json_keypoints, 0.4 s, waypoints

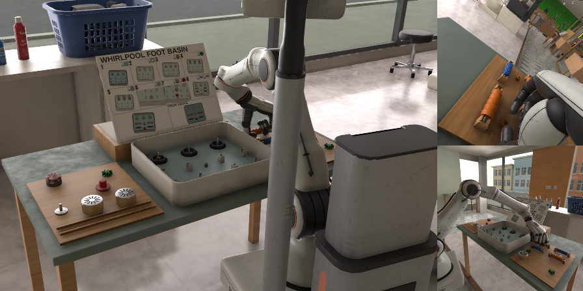R 704 -178 18, 1 -7 -100, 15 -99 7, 12, tips 24 43 155, 24 91 157, 9 62 105, -14 57 94, -30 56 84. Base. Camera -795 582 754, 84 -34 -42, -36 -93 2
{"arm": {"points": [702.8, -169.1, 137.6, 701.3, -162.0, 16.7, 706.2, -193.9, 19.1], "thumb": [24.2, 42.7, 154.8], "index": [24.4, 90.9, 157.0], "middle": [9.1, 61.7, 105.4], "ring": [-14.1, 56.8, 94.1], "little": [-30.0, 55.6, 84.5]}, "base": [0.0, 0.0, 0.000]}

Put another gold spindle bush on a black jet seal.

{"arm": {"points": [703.2, -168.1, 120.7, 701.9, -161.4, -0.1, 706.8, -192.9, 2.3], "thumb": [24.2, 44.7, 154.8], "index": [24.3, 88.9, 157.0], "middle": [8.3, 61.7, 105.2], "ring": [-14.2, 56.7, 94.1], "little": [-29.7, 55.7, 84.5]}}
